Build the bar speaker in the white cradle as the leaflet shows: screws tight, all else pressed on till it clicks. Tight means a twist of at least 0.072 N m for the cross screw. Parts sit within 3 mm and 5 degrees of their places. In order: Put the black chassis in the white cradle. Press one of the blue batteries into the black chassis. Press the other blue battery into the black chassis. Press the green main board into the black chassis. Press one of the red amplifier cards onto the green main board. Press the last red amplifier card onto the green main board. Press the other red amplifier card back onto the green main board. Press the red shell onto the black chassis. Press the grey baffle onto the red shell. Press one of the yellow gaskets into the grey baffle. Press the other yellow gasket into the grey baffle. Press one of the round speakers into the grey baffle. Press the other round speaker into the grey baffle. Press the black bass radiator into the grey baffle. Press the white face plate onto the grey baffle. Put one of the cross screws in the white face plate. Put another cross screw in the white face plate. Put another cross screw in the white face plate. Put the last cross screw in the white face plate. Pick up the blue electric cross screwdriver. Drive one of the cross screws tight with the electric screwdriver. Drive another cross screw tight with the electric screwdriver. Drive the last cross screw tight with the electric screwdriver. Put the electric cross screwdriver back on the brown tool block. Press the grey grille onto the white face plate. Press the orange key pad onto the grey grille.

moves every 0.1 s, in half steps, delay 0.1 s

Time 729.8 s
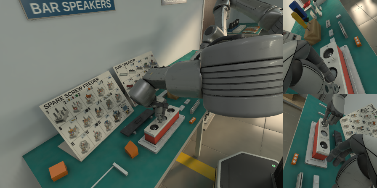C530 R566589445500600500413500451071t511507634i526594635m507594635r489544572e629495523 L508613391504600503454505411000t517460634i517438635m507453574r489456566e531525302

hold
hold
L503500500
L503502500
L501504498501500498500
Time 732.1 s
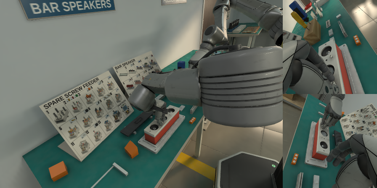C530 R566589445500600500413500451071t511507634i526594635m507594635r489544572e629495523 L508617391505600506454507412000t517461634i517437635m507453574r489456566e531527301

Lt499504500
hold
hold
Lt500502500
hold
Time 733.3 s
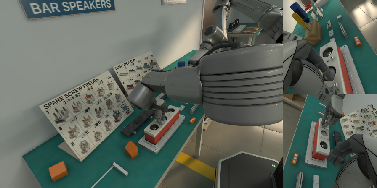C530 R566589445500600500413500451071t511507634i526594635m507594635r489544572e629495523 L508613391505600506454507411005t516466634i517435635m507453574r489456566e532524301

L497462479499492502500m500501504r500501504e513482482
L492482461497484500500i500499501m500500502r500501503e518484470
L491496447496480502500t500501500m500500502r500500502
L490506441496478502500i500499500m500499502
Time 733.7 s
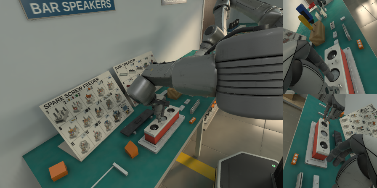C530 R566589445500600500413500451071t511507634i526594635m507594635r489544572e629495523 L507607384504600505461506408006t516465635i517433636m507454578r489457570e536520294

L490506441496478502500
L490506441495478503500
L491506444495480503500
L493504451497482503500
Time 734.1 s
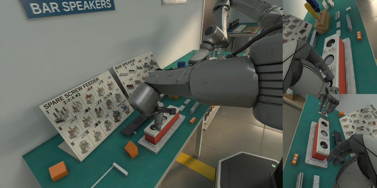C530 R566589445500600500413500451071t511507634i526594635m507594635r489544572e629495523 L504609371502600502477502403007t516466635i517433635m507453580r489457571e543519285

L495504461497486503500
L497504470499488502500
L498500485499494502500
hold
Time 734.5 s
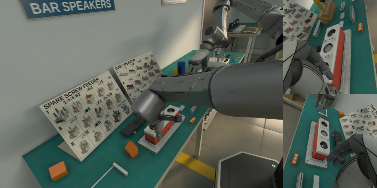C530 R566589445500600500413500451071t511507634i526594635m507594635r489544572e629495524 L503610363501600501487501401007t516466635i517433635m507453580r489457571e547518281

hold
L504498501
R503498503
R499494513500498500500
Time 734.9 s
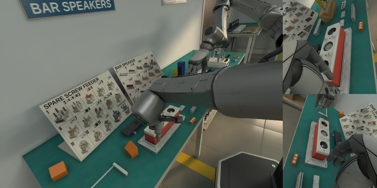C530 R566589445500600500413500451071t511507634i526594635m507594635r489544572e629495524 L503610363500600500487500401007t516466635i517433635m507453580r489457571e547518281

R496490526500496500500t500501500i500499500m500499500
R494486540500494500500t500503500i499497500m500498500r500500499
R492482552500492500500t500501500i500498500m500499500r500499500
R490478563500490500500t500501500i500498500m500499500r500499500
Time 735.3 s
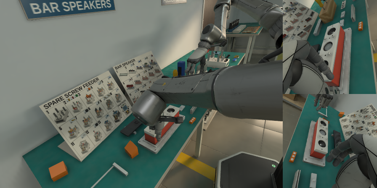C530 R564587451500600500415500448067t512509634i526592635m507593635r489544571e636490524 L503610363500600500487501401007t516466635i517433635m507453580r489457571e547518281

R486474570501490498500t500506500i500496500m500496500r500500499
R486474570501488498500t500499500i500499500m499500500r500501500
R486476568500490500500t500505500i500497500m500497500r500501499
R478478561503496503500t500500499i500501500m500499500r500500501e501450453
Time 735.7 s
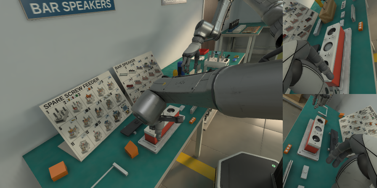C530 R561582466500600500420500441063t512511634i526590635m507591635r489544571e641475515 L503610363500600500487500401007t516466635i517433635m507453580r489457571e547518281

R488486540503496503500t500501500m500499500e508496494 Le495496509
R507494522503494497500e516526527
R512492516501492496500t500499500e523544547
R504492522
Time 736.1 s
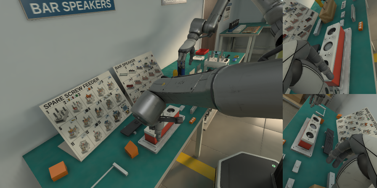C530 R559579474499600500422500438062t512512634i526590635m507590635r489543572e645479519 L503610363500600501487501401007t516466635i517433635m507453580r489457571e547517281

R500492524501496498500
R498492536501494498500i500499500
R497488555500488500500t500501500
R496488574500484500500m500499500
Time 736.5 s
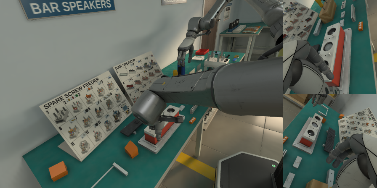C530 R558578481500600501424501434062t512512634i526590635m507590635r489543572e650488527 L503610363500600501487501401007t516466635i517433635m507453580r489457571e547517281

R498488581498482499500
R501494578498482499500t500501500i500499500e509544524
R501502575500482500500e498536517
R498518560502488501500
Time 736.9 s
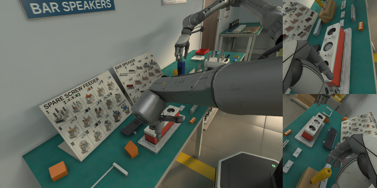C530 R557576498500600500434500425061t512512634i526589635m507589635r489543572e653499533 L503610363500600500487500401007t516466635i517433635m507453580r489457571e547517281

R499540534500494500500
R501548511
R502538501
R503524500
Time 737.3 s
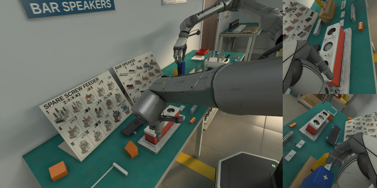C530 R556584504500600500437500422060t512513634i526589635m507589635r489543572e651504535 L503610363500600500487500401007t516466635i517433635m507453580r489457571e547517281

hold
hold
hold
hold
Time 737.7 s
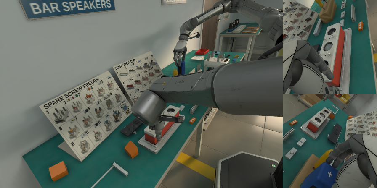C530 R556586504500600500437500422060t512513634i526589635m507589635r489543572e651505535 L503610363500600500487500401007t516466635i517433635m507453580r489457571e547517281

hold
R503500497
hold
R501498498
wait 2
R503510500t500502500i500498500m500498500
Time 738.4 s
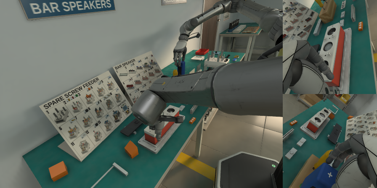C530 R556587504500600500437500422060t512513634i526589635m507589635r489543572e651505535 L503610363500600500487500401007t516466635i517433635m507453580r489457571e547517281

R504522498t500505500
R504530498t501517499i499492500m500492499r500500498e486506498
R503532500t500502500i500498500m500498500r499500500e484506500
R503530500t500501500i500496500m500496500r500500501e486512501
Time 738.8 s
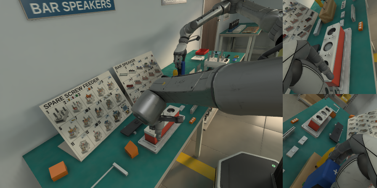C530 R556593504500600500437500422044t514523634i525583635m507584635r489543571e649506535 L503610363500600500487500401007t516466635i517433635m507453580r489457571e547517281

R504526501t500504500i500497500m500497500r500500499e490512502
R503514500t501512498i500494499m500494499r500500497e492510501
Rt500499500i501500500m500499500r500500501e494504500
R503500500t499494501r500500502
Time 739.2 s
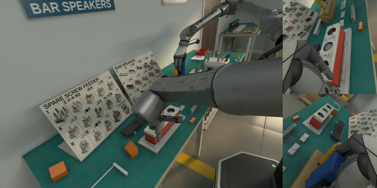C530 R557596504500600500437500422040t514525633i526581635m507581635r489543570e648507536 L503610363500600500487500401007t516466635i517433635m507453580r489457571e547518281

Rt499493501i500501501m500501501
Rt500497500
hold
Rt501506500i500496500m500496500
Ri500493500m500495500
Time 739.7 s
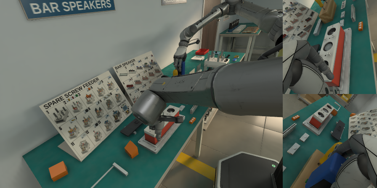C530 R557596504500600500437500422046t513519634i526582636m507582636r489543572e648508536 L503610363500600500487500401007t516466635i517433635m507453580r489457571e547517281

Rm500494500
Rt500501500i500498500m500499500
Rt501516497i499492498m500493498r500500498
Rt503531491i498485496m500487495r500500497
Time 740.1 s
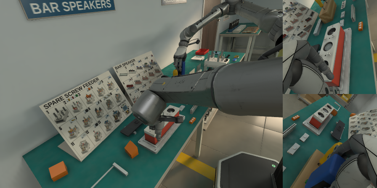C530 R557596504500600500437500422039t514522635i526577636m507578636r489543572e648507536 L503610363500600500487500401007t516466635i517433635m507453580r489457571e547517281

Rt504540485i497480494m499482493r500500497
Rt504539485m499482493r500500497
Rt504539485i498478493m499480492r500500497
Rt504539485r500500497
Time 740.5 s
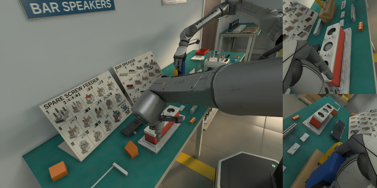C530 R557597504500600500437500422036t514525634i525577636m507577635r489544568e648508536 L503610363500600500487500401007t516466635i517433635m507453580r489457571e547517281

Rt504539485r500500497
Rt504539485r500501497
Rt504539485i497479494r500501497
R501490498t504539485m499480493r500501497
